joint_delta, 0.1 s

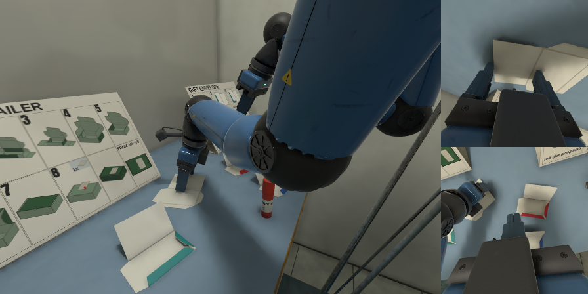R joints -17 -7 137 -8 -104 13, 427 -140 204, 45 0 -89, 0 -100 0, 0. L joints -30 14 80 -11 -78 -121, 533 -3 22, 33 1 -94, -44 89 -14, 74. Torso joints 687. Base. Camera 131 363 321, 55 -75 -35, -81 -59 -2

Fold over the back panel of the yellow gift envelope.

R501503498500499499505 L512480509524538495498 B500500500
